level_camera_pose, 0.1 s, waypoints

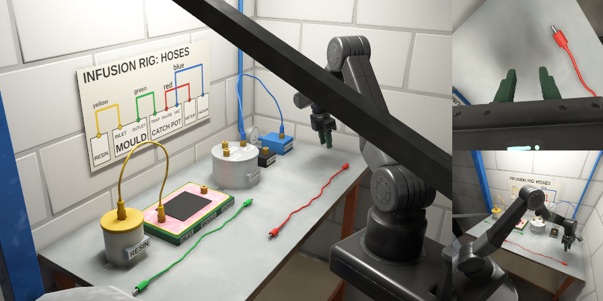R 397 690 1631, 23 97 10, 38 1 -93, 35. Base. Camera 782, 0 40 92, 100 1 0
R599672658523597510538501407035 B500500500

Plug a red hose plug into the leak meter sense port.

R603673655531594517547500412035
